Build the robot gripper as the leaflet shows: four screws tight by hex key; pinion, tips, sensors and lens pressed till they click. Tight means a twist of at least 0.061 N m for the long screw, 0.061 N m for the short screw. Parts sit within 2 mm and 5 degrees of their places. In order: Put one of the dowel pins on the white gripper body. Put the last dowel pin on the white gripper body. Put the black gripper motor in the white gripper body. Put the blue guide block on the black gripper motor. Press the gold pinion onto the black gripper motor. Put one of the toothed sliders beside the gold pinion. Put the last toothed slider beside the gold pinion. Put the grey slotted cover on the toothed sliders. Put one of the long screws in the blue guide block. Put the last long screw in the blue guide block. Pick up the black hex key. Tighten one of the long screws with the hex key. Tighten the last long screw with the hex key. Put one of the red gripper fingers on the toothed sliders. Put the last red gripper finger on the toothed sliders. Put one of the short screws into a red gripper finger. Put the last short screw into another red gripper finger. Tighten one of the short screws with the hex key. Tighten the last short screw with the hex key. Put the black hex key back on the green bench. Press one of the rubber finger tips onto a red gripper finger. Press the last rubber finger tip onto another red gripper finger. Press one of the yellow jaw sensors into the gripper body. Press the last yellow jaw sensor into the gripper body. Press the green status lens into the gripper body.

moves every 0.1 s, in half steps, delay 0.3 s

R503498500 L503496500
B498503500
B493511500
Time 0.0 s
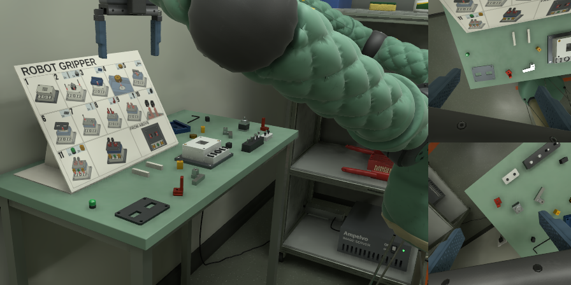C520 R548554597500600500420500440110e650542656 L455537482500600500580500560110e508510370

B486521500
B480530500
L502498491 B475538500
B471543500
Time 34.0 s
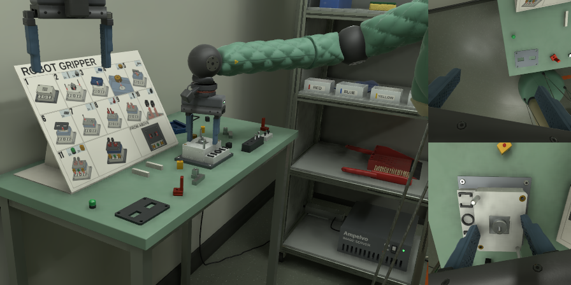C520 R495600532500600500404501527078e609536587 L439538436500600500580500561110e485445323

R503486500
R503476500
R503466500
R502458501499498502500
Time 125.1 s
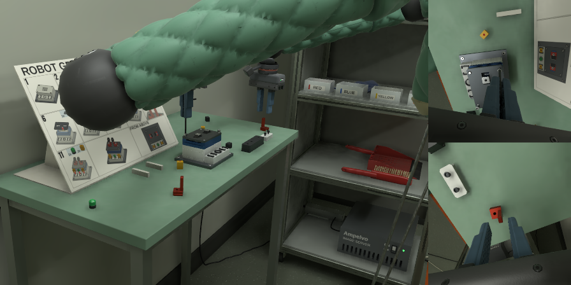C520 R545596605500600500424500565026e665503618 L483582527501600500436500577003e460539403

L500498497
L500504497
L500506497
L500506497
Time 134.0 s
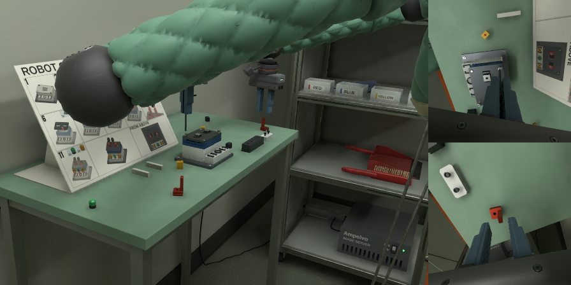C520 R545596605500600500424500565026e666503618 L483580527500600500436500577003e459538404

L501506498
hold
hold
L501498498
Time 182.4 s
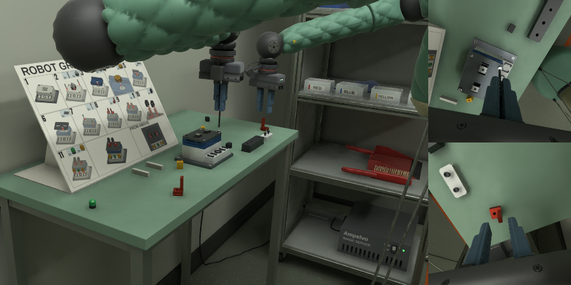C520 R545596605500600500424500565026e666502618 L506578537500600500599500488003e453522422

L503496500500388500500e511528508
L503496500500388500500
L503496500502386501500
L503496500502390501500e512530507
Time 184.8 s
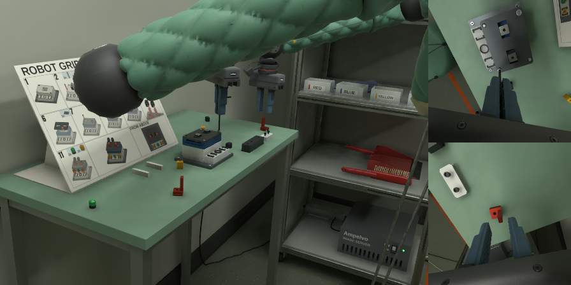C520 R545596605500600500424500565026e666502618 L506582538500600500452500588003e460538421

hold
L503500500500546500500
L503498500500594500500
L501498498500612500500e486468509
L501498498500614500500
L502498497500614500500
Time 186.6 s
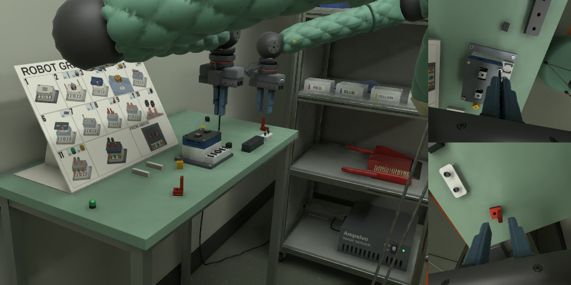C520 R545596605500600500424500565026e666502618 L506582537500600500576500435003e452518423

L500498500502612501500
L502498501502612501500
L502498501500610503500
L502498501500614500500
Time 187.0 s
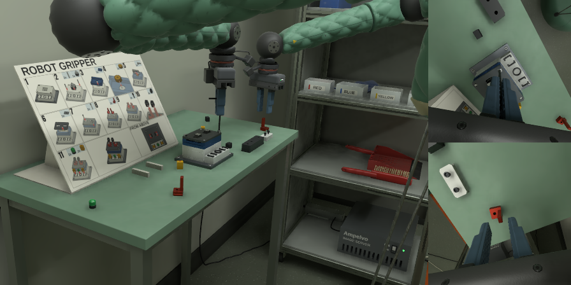C520 R545596605500600500424500565026e666503618 L505582538500600500500500400004e451512424

L502498501500612500500e498482516
L503498500502612501500
L503496500502612501500
L503496500502608501500
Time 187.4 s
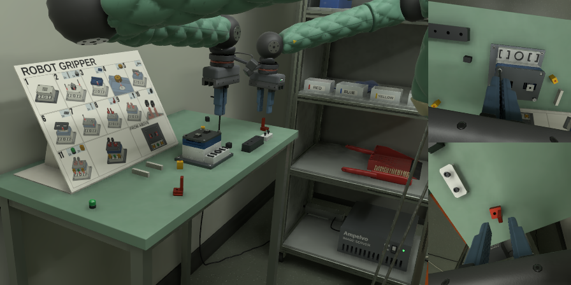C520 R545596605500600500424500565026e666502618 L505582538501600499425500434003e450508426

L503498500500576500500e499488514
L502498501500536500500
hold
hold
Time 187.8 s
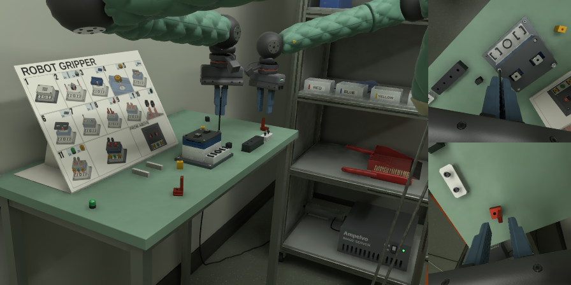C520 R545596605500600500424500565026e666502618 L506582538500600500401500512003e449504427

L503492500502484501500
L503486500502464501500
L501484498502434501500
L502488497502408501500
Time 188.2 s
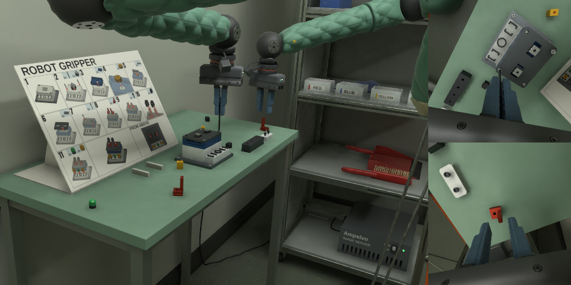C520 R545596605500600500424500565026e666502618 L506582538500600499401500515003e449504427

L504492498502394501500e503518502
L503496500500392500500e504518505
L501496498500392500500
L501496498500394500500
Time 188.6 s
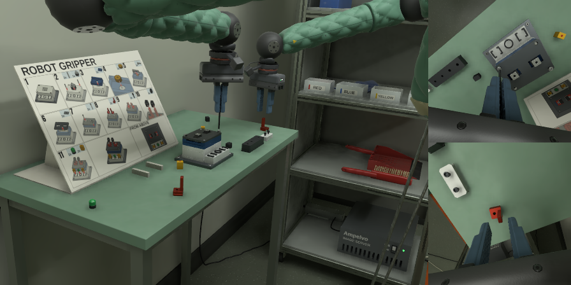C520 R545596605500600500424500565026e666502618 L506579538500600500413500452003e450507426

L503496500500394500500e505522506
L503498500500390500500
L501496498500390500500
L502496497500388500500e508524506
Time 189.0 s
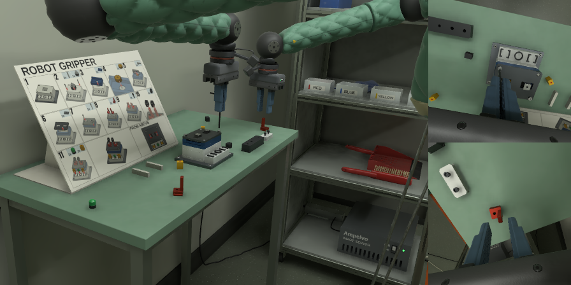C520 R545596605500600500424500565026e666503618 L505579538500600500466500406003e450511425

L504496498499388502500
L504496498499388502500
L503496500500386500500e508526506
L503496500502386501500
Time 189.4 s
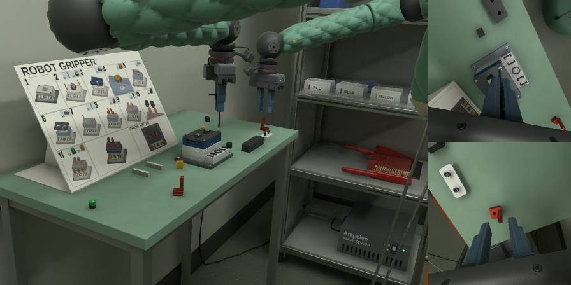C520 R545596605500600500424500565026e666502618 L505579537500600500556500417003e451515424

L503496500502386501500
L503498500500386500500e508526506
L503496500500388500500
L506496499500390500500
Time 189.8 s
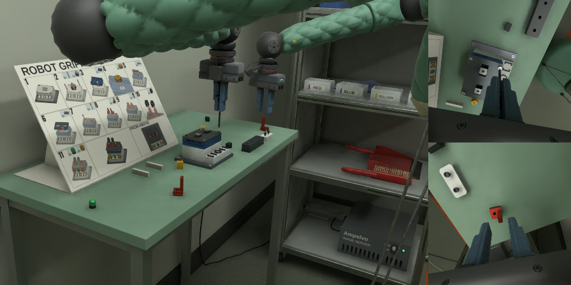C520 R545596605500600500424500565026e666502618 L505579537499600500597501477003e453520423

L504496501500390500500
L503498500500388500500e511526506
L501496498502386501500
L503496500502388501500
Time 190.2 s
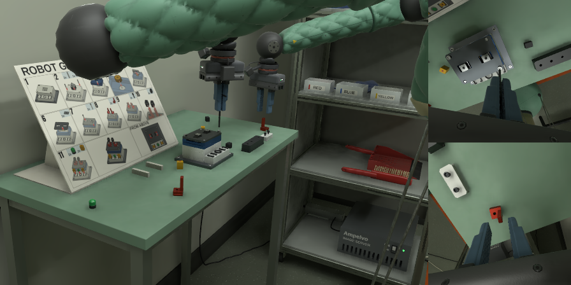C520 R545596605500600500424500565026e666503618 L506579537500600500582500557003e455526422

L503496500500388500500
L503496500500394500500e511528508
L503496500500404500500
L502496501502434501500
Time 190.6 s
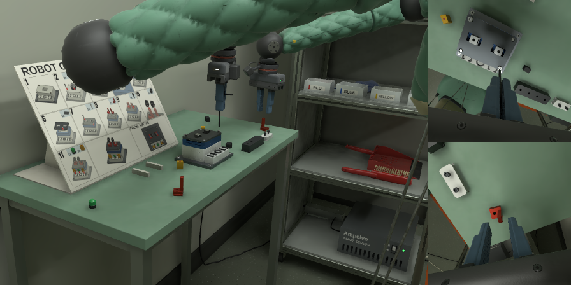C520 R545596605500600500424500565026e666502618 L506578537500600500511500599003e457532421

L503498500502470501500
hold
hold
hold
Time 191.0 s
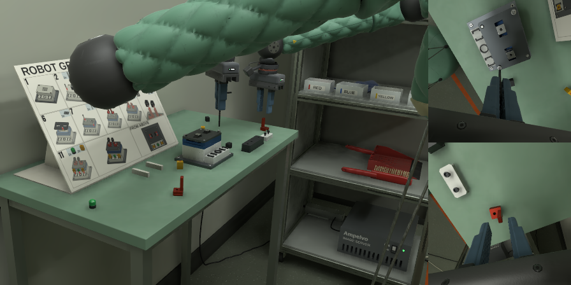C520 R545596605500600500424500565026e666503618 L506578538500600500453500588003e458535421

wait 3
L501504498
L501512498
L501514498
L503508500
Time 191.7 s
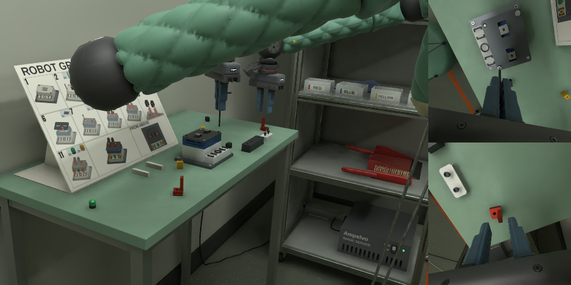C520 R545596605500600500424500565026e666503618 L506579538500600501452499588003e458536421

L503504500
L503504500
hold
hold
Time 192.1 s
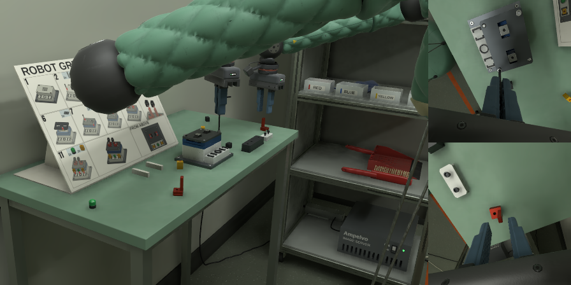C520 R545596605500600500424500565026e666503618 L506581538500600501452499588003e459537420

L501498498500546500500
L501498498500594500500e491472516
L501498498499610502500
L502498497499612502500
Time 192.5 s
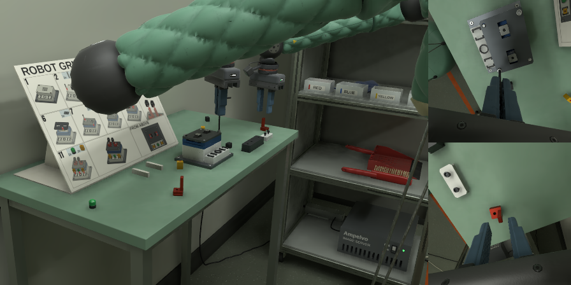C520 R545596605500600500424500565026e666503618 L506582538500600500465500594003e459536421

L502498497499612502500
L502498497500614500500e490472513
L501498498500614500500
L501498498499610502500
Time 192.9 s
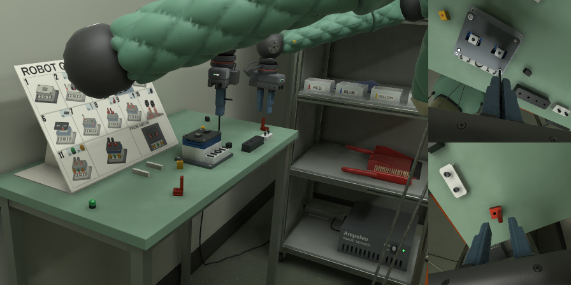C520 R545596605500600500424500565026e666503618 L506582537500600500546500589003e456529421

L501498498499610502500e494476518
L501498498499612502500
L501498498499612502500
L501498498499614502500
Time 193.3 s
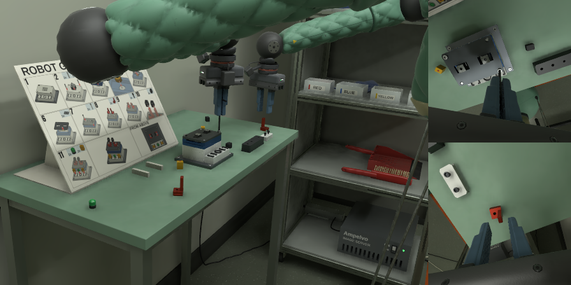C520 R545596605500600500424500565026e666502618 L506582537500600500599500513003e454523422

L500498497499614502500e494474515
L501498498499614502500
L500498500499610502500
L500498500499612502500
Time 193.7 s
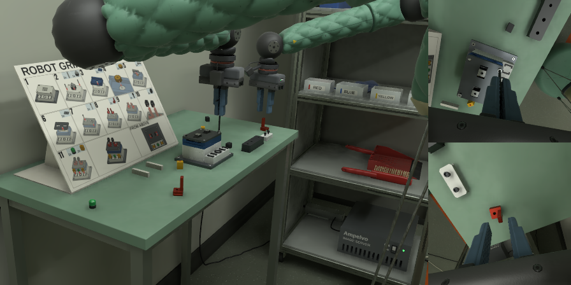C520 R545596605500600500424500565026e666502618 L506582537500600501581500442003e452517423

L500498500499612502500
L500498500499614502500e495478516
L500498500500614500500
L500498500502612501500
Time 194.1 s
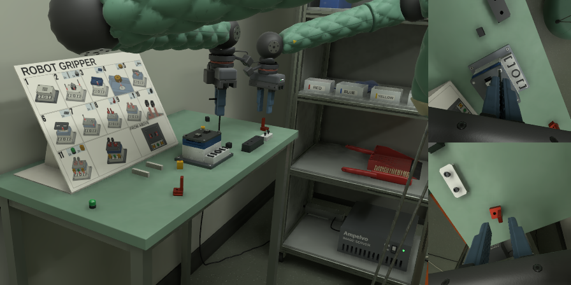C520 R545596605500600500424500565026e666502618 L505582537500600500512500401003e451513424

L503498500500612503500
L503498500500610503500e498480519
L503498500500612500500
L503498500500612500500
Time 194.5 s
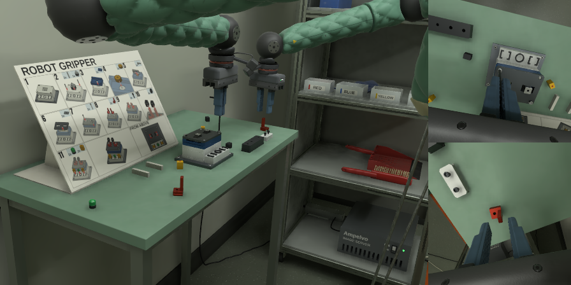C520 R545596605500600500424500565026e666503618 L505582538500600500432500426003e450509426

L503498500500610500500
L503498500500576500500
L503498500500536500500
hold
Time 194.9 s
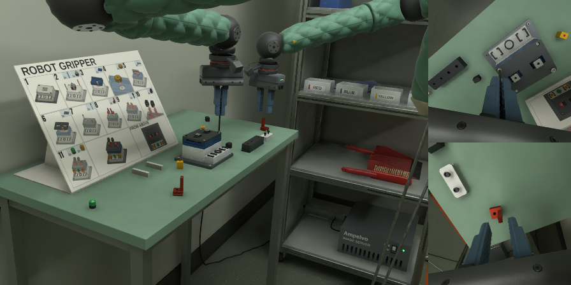C520 R545596605500600500424500565026e666502618 L506582538500600500400500500003e449504427

hold
L501492498502484501500
L501486498502464501500e501500508
L501484498500434500500e501504506
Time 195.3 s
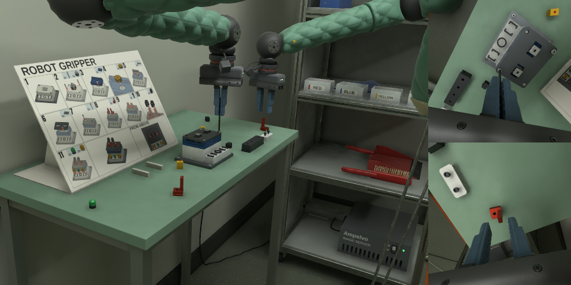C520 R545596605500600500424500565026e666502618 L506582538500600500401500515003e449504427

L503488500500408500500e504514508
L501494498499396502500e504520505
L501494498499394502500
L503496500500394500500
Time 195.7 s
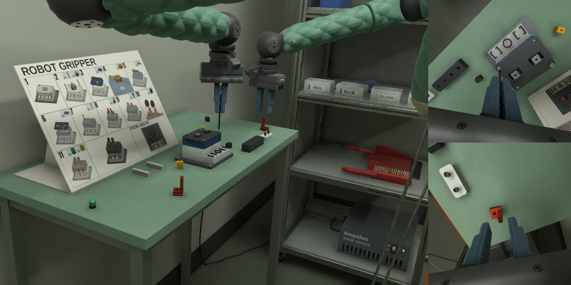C520 R545596605500600500424500565026e666502618 L506580538500600500405500469003e449504426

L503496500500392500500e505522504
L502496497500392500500
L502496497502392501500
L502498497499394502500e505522506
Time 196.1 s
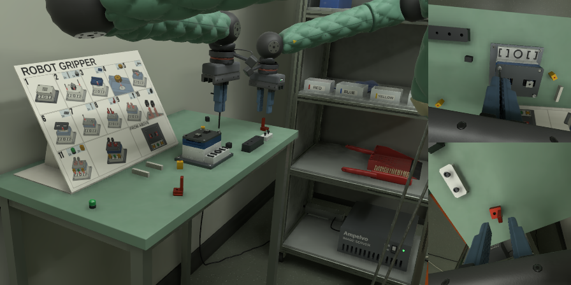C520 R545596605500600500424500565026e666502618 L505580538500600500456500410003e450508425

L503496500499392502500
L503496500500392500500
L503496500502390501500e506522505
L504496498500390500500
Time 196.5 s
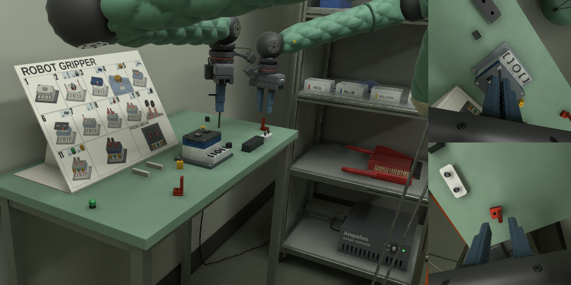C520 R545596605500600500424500565026e666502618 L505579537500600500545500410003e451512424

L503496500500390500500
L503498500500386500500
L503496500500388500500e508524506
L504496498500388500500
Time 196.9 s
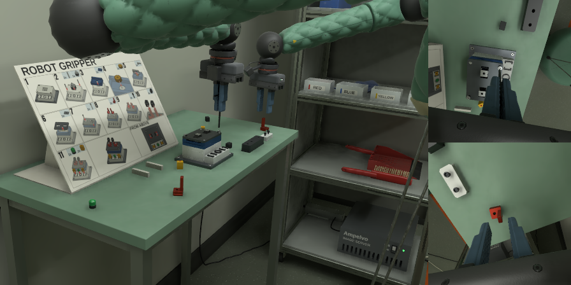C520 R545596605500600500424500565026e666502618 L505579537500600500593500463003e452517423

L504496501502388501500
L504496501502388501500e510528507
L503496500500390500500
L503496500500388500500
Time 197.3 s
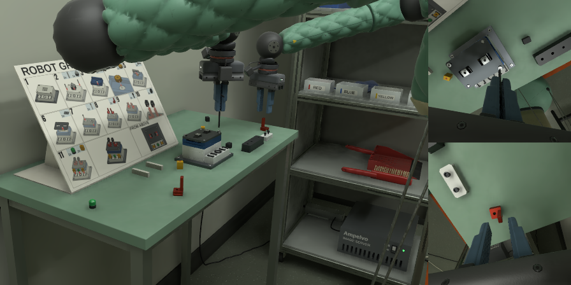C520 R545596605500600500424500565026e666502618 L506579537500600500589500546003e454523422

L503496500500388500500e511528508
L503496500500386500500
L503496500500392500500
L503496500500404500500e511524508
